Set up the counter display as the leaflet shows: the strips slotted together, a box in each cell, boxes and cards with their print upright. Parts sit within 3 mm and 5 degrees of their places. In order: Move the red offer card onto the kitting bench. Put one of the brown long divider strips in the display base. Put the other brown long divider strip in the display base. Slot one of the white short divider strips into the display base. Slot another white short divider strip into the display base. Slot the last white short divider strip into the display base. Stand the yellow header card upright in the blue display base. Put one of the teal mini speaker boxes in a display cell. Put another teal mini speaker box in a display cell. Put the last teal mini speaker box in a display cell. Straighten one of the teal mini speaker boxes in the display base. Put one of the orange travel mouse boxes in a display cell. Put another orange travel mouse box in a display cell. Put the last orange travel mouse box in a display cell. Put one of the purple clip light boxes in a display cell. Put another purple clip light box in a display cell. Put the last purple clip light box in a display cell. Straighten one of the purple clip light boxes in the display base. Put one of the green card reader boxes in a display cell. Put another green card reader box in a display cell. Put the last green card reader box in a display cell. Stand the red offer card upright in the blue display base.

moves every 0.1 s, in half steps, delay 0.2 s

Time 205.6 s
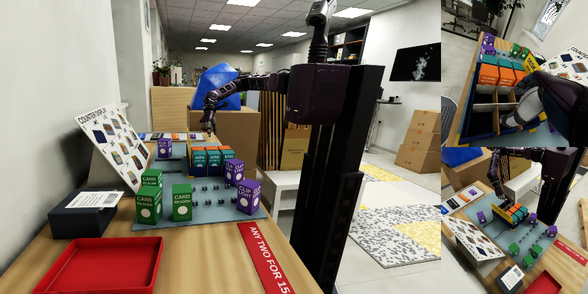C518 R490564503521596480458491410040t513504604i513575605m505537562r492534555l482533549e538504572

R452500530497538495500
R452500524498538496500t500499500i500501500
R450500516498540496500
R449500509498540496500i500501500
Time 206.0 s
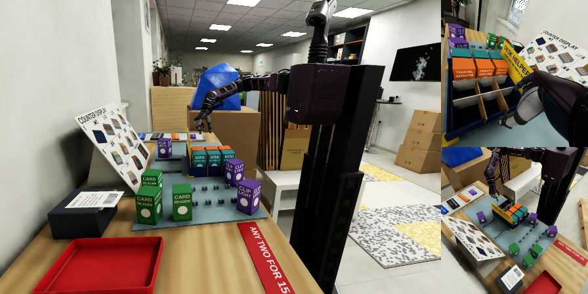C518 R478564511518594472431491428042t513502605i513577605m505537562r492534555l482533550e540504572

R445498501498540496500
R441498493498538496500
R438500488498538496500
R438500482498540496500
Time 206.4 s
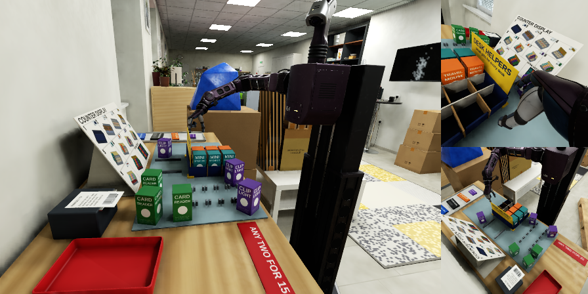C518 R466564512512593466413493451043t513501604i513577605m505537562r492534555l482533550e535503570

R436498474498540496500
R435498472498540496500
R434500470498540496500
R433500468498540496500
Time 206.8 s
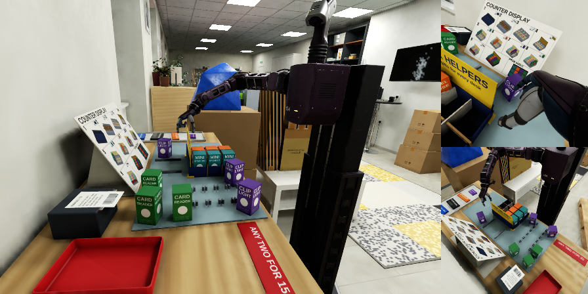C518 R452564508505592462403496478043t513501604i513577605m505537562r492534555l482533550e526500563

R436500469498540496500
R439500472498538496500
R452508479499530498500
R469518486499520498500
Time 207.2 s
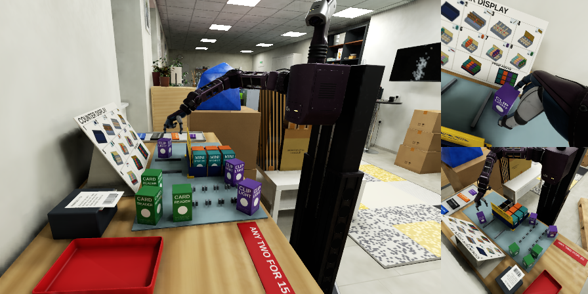C518 R438564501497591460400499506043t513501604i513577605m505537562r492534555l482533550e516500552

R485518492500510500500
hold
hold
R504498498
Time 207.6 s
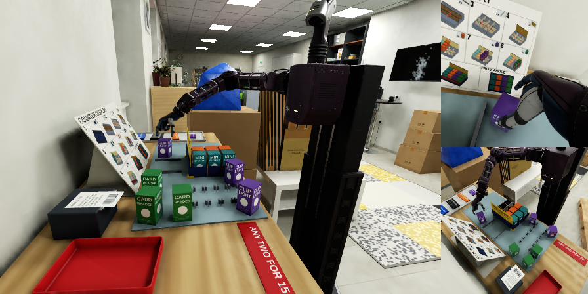C518 R433568500494591460401500515043t513501604i513577605m505537562r492534555l482533550e512502547

hold
R504508498
R502524499500502500500
R502532499
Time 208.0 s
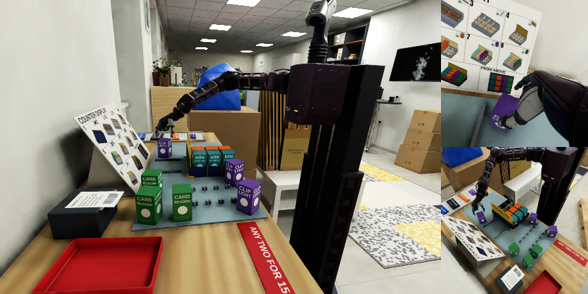C518 R433568500494591460401500515043t513501604i513577605m505537562r492534555l482533550e512502547

R504530498
R504520498
hold
hold
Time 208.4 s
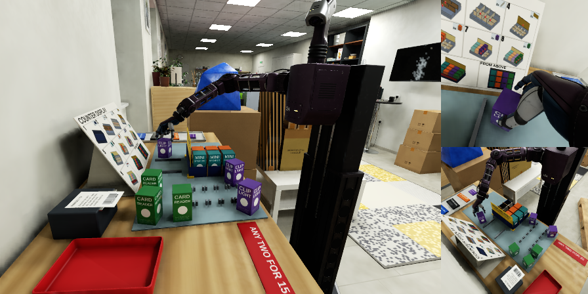C518 R433574500493591460401500516043t513501604i513577605m505537562r492534555l482533550e511506546

Ri500499500
Rt500505500i500495500
hold
Ri500495500
Rt500503500i500495500
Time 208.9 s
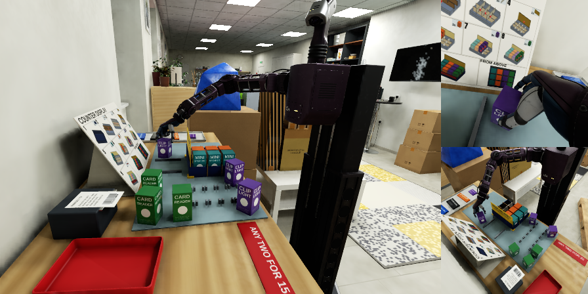C518 R433575500493591460401500516039t513504605i513574605m505537562r492534555l482533550e511506546

Rt500503500i500495500
Rt500504500i500495500
Rt500501500i500498500
Rt500506500i501493500m500500499r500500499l500500499
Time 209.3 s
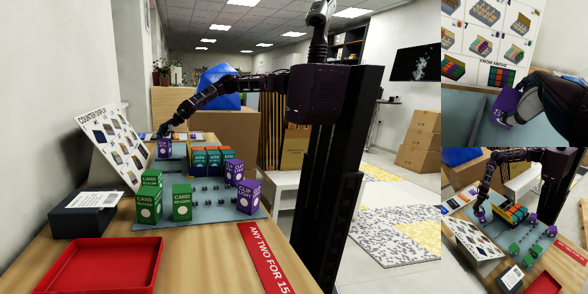C518 R433575500493591460401500516033t513507605i513569605m505537562r492534555l482533550e511506546

Rt500512499i501487499m500500497r500500497l500500498
Rt500515499i501485498l501500498
Rt501517498i501484497m500500497l501500498
Rm500500497r500500498l501500498
Rr500500498l500500498
Rm500500497r500500498l500500498
hold
R502484499m500500498r500500498l500500498
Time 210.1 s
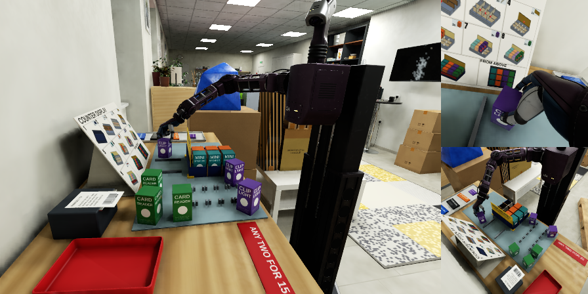C518 R433575500493591460401500516031t513509604i513567605m505537556r492534551l483533546e511506546

R502464499m500500498r500500498l500501498
R505436497
R511412495500498500500e513454518
R519400493500496500500m500501499r499501499l500501499e518448522
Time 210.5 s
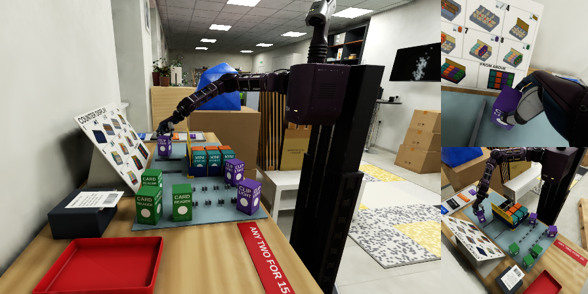C518 R434565500493591460401500516031t513509604i513567605m505537553r492534549l482534544e513503548

R530396489500494500500e525450528
R544400485500492500500e531454532
R556406483499490498500
R570418479501486497500r500501499l500501500
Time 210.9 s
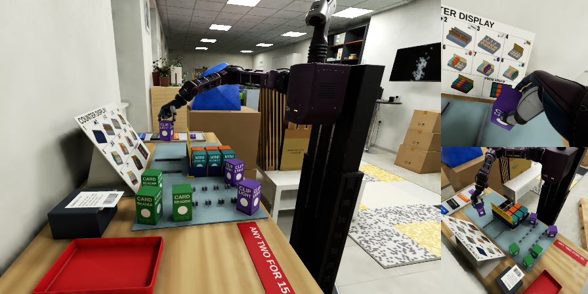C518 R439547498494591460401499513031t513509604i513567605m505538553r491535548l482534543e517492553

R582428476501484497500
R591446473499482498500
R599468471499480498500
R603494469499480498500e538502532
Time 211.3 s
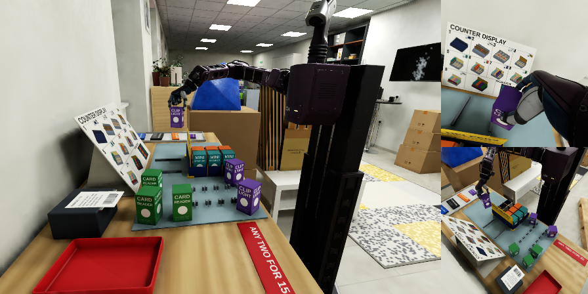C518 R455532494499591459400500502031t513509604i513567605m505538553r491536547l482535543e525488561

R601518470501482497500
R595544471501482497500
R583562475499482498500
R565568479499486498500
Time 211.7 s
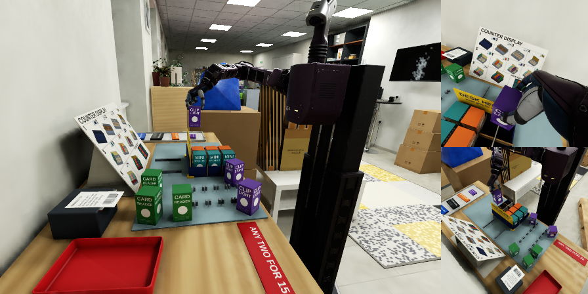C518 R476535488505592460401501489031t513509604i513567605m505538553r491536547l482535543e532490567

R548568485500490500500
R532566489500494500500
R521564492
R513558494499498498500
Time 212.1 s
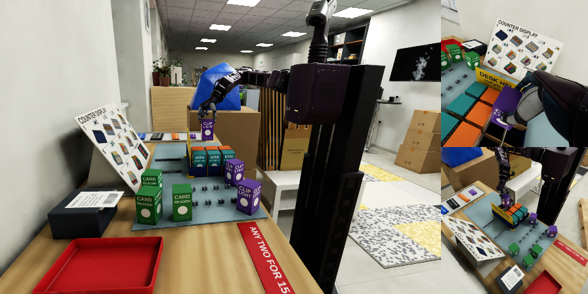C518 R487551485508591460402501481031t513509604i513567605m505538553r491536547l482535543e533496568

R507548496e494514496
R504528498e496506495
R502512499
hold
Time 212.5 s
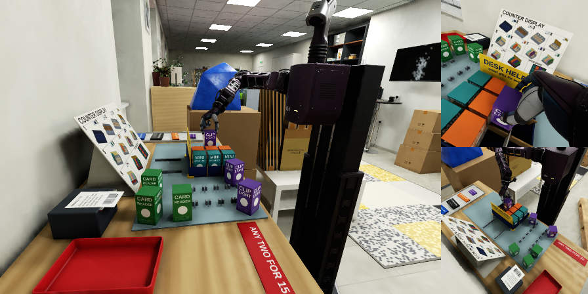C518 R489559485509591460402501481031t513509604i513567605m505538553r491536547l482535543e531499567

hold
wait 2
R502502499503502501500
R502506499
R501510497500500500500
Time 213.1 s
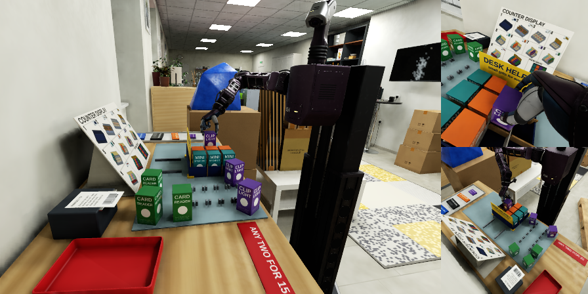C518 R489560485509591460402501481031t513509604i513567605m505538553r491536547l482535543e531500567

R501512497
R502512499
R502510499
R501510497
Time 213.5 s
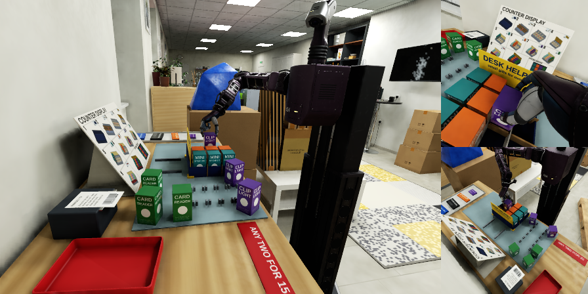C518 R489562485509591460402501481031t513509604i513567605m505538553r491536547l482535543e531501567

R501512497
R501512497
R502510499
R502510499
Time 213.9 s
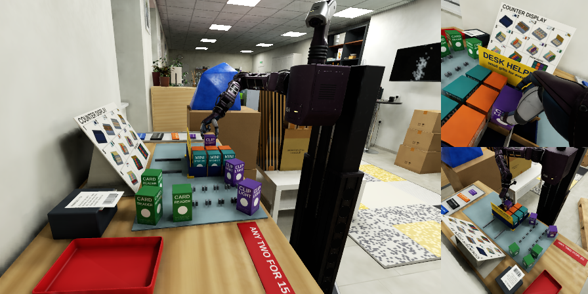C518 R489565485509591460402501481031t513509604i513567605m505538553r491536547l482535543e530502567

R502510499
R501510497
R501512497
R502512499
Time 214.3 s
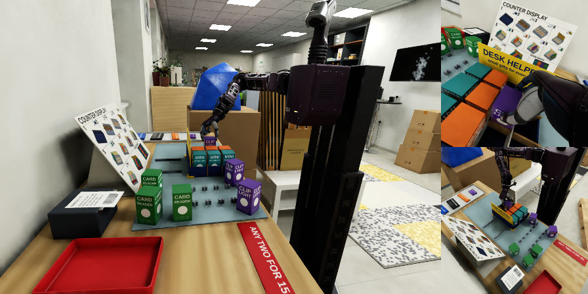C518 R489567485509591460402501481031t513509604i513567605m505538553r491536547l482535543e530503566

R502510499
R502510499
R501510497
R501510497
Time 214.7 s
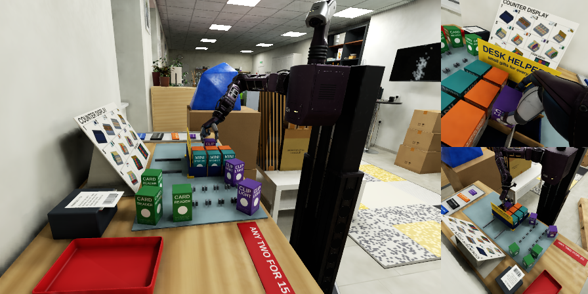C518 R489570485509591460402501481031t513509604i513567605m505538553r491536547l482535543e530504566

R501512497
R501512497
R502510499
R502508499
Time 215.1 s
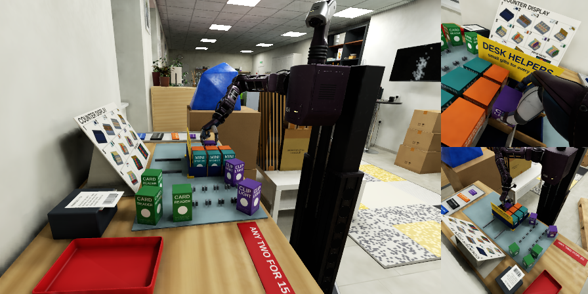C518 R489572485509591460402501481031t513509604i513567605m505538553r491536547l482535543e529506565

hold
hold
R501500497t501514499i501487499r500501500
Rt500506500i500494500
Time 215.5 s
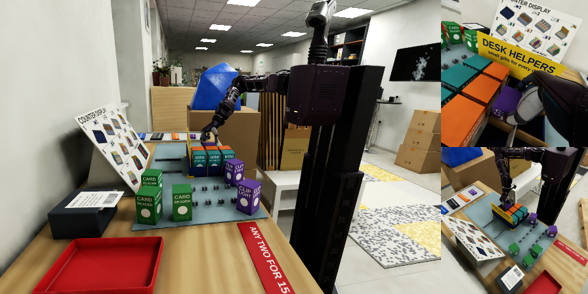C518 R489574485509591460402501481032t513509605i513568605m505538553r492536547l482535543e529506565

Rt500499500i500501500r500499500
Rt500497500i500502500r500499500
Ri500503500
hold
Ri500501500
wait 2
Rt500501500i500501500m500499504r500500503l500498502
R501496497m500498506r500499503l500499502
R501482497m500499506r500499506l500499504
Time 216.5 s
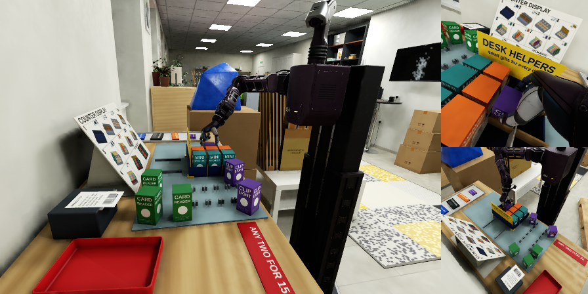C518 R489574485509591460402501481036t513505605i512571605m505537555r492535549l482534544e529506565

R503464496i500501500m500500504l501499503
R509448478504496503500l501499503e492468497
R517442454507490505500t500499500i500501500m500500502e474464479
R526460425512484507500r500500501l500500501
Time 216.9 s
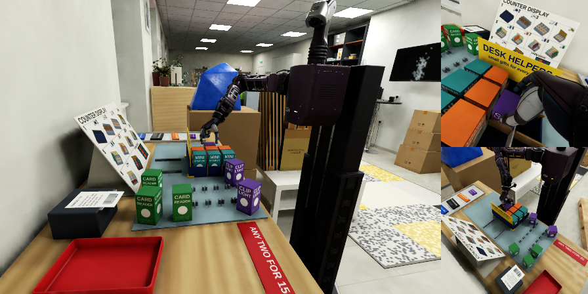C518 R490565482508592462402500479036t513506605i512572605m505537560r492534554l482533548e529503565

R534488405515482508500i500501500m500500502r500500501l500500502
R537502395518480509500r500500501
R537504395516478510500t500499500i500502500e422500391
R539502394517478512500i500501500e428494377
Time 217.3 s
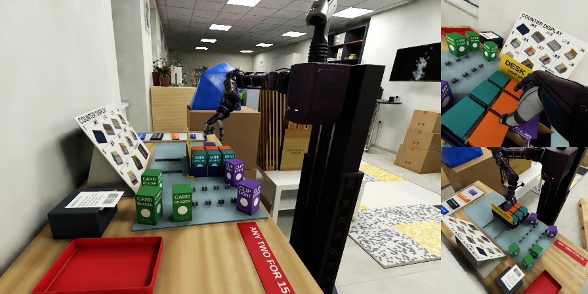C518 R496562466507596472405498468037t513505605i512573605m505537562r492534555l482533550e515500551

R540502396517480512500t500499500i500501500e439494372
R542502395516480510500e453494367
R542504395516478510500t500499500i500501500e467494365
R541504393516478510500t500499500e481484358
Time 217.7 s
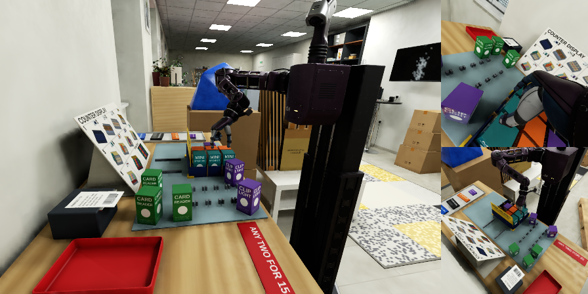C518 R504563445503599484412495453039t513504605i512574605m505537562r492534555l482533550e502499524

R540504396516478510500t500498500i501502500e497468357
R541504397517478512500t500499500e511470359
R540502396517478512500t500499500i500502500e520484372
R542504395517478512500e525518387
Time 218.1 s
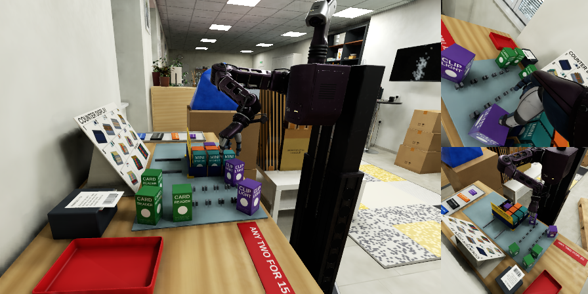C518 R512564423497600497421496439041t513503605i513576605m505537562r492534555l482533550e500494493

R541504397516480510500t500499500e528550404
R539504403513480509500
R535504412513480509500t500499500
R527502429511484508500
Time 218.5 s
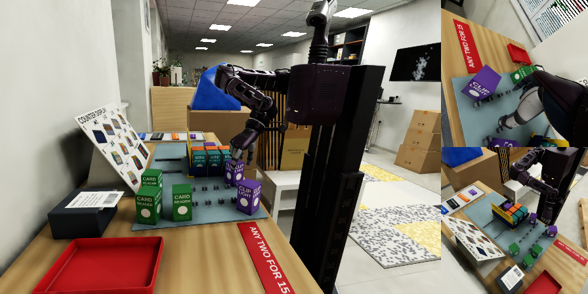C518 R520565400488599509433499426043t513501605i513577605m505537562r492534555l482533550e507500471

R521502452507490505500
R512500474
hold
hold
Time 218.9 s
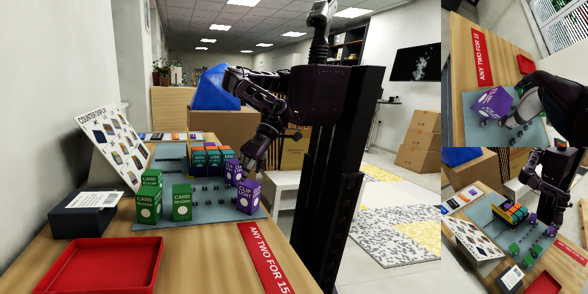C518 R524566391484598514437501422043t513501605i513577605m505537562r492534555l482533550e513501460

hold
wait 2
R501500502
hold
hold
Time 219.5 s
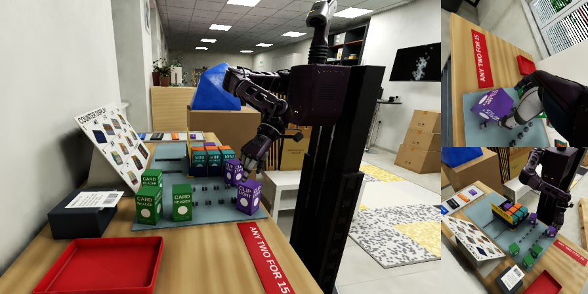C518 R524566391484598513437500422043t513501605i513577605m505537562r492534555l482533550e513501460

hold
R499516503
R497532504e495592518
R499534503e496596520
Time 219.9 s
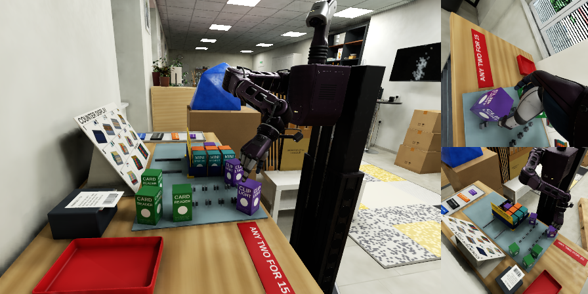C518 R524567391484598513437500422043t513501605i513577605m505537562r492534555l482533550e513502460

R499530503e503556510
R501516502
R503506501
hold
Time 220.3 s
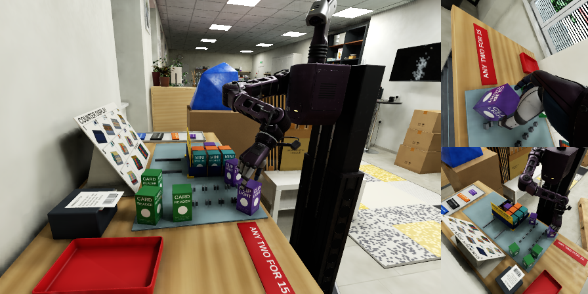C518 R523573391484598513437500422043t513501605i513577605m505537562r492534555l482533550e513516463

Rt500504500i500495500
hold
Rt500504500i500495500
Rt500504500i500495500
Ri500495500
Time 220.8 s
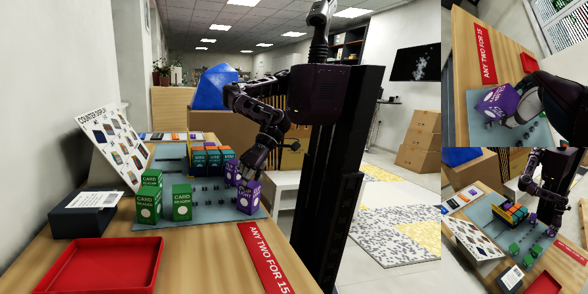C518 R523573391484598513437500422037t513504605i513572605m505537562r492534555l482533550e512516463

Rt500503500i500495500
Rt500499500i500501500
Rt500504500i501495500
Rt500511500i501489499m500500497r500500498l500500498
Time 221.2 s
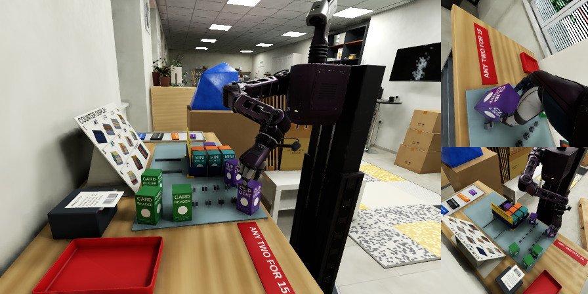C518 R523573391484598513437500422032t513507605i513568605m505537562r492534555l482533550e512516463

Rt500515499i501484498l501500498
Rr500500498l501500498
Rt501516498i502484498m500500497r500500498l501500498
Ri502484498r500500498
Rm500500497r500500498l500500498
Rm500500497r500500498l500500498
R502496499
R502476499m500500498r500500498l500500498e498476496
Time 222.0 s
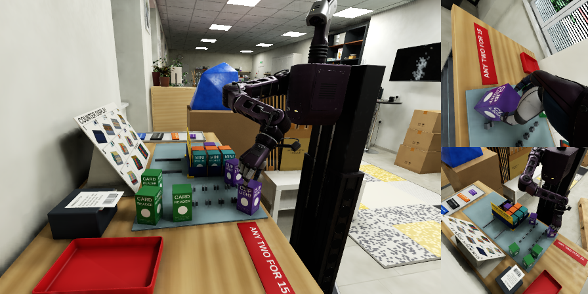C518 R523573391484598513437500422031t513509605i513568606m505537556r492534551l482533546e512516463

R501452502501498502500e493450499
R496428511500496500500e487434509
R488414526500492500500m500501499r500501499l500501499e475428530
R472426556500486500500e464438567
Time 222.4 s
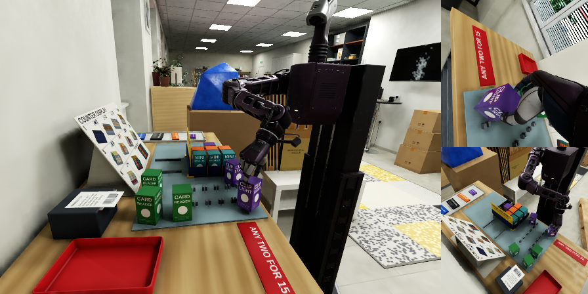C518 R523566392484598513438500421031t513509605i513567606m505537554r492534549l482533544e511507464

R456448584500478500500e455452603
R449460596502474499500e459442620
R450464598502474499500r499501499l500501499e471444626
R450466598502474499500e482456631
